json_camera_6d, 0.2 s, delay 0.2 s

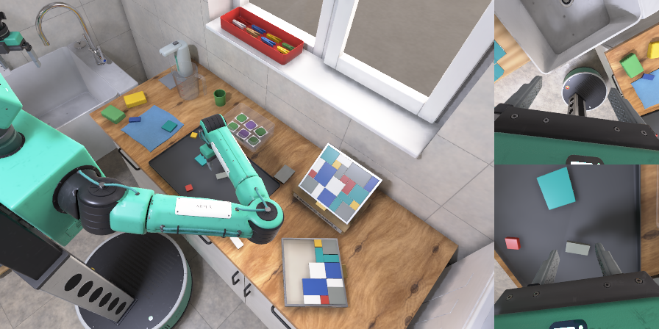R -110 -8 1200, 1 56 83, 78 -52 35, 60. L -853 -379 1179, 0 56 83, 100 -7 5, 110. Base. Camera 1065, 0 -56 -83
{"right": {"position": [-0.110, -0.008, 1.200], "rotation": [-0.629, -0.640, 0.442, 0.778, -0.522, 0.351], "gripper": 0.060}, "left": {"position": [-0.853, -0.379, 1.179], "rotation": [-0.086, -0.823, 0.562, 0.996, -0.072, 0.048], "gripper": 0.110}, "base": [0.000, 0.000, 0.000]}

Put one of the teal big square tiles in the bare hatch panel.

{"right": {"position": [-0.176, -0.040, 1.251], "rotation": [-0.703, -0.588, 0.400, 0.711, -0.583, 0.393], "gripper": 0.062}, "left": {"position": [-0.854, -0.380, 1.180], "rotation": [-0.087, -0.822, 0.562, 0.996, -0.072, 0.048], "gripper": 0.110}, "base": [0.000, 0.000, 0.000]}
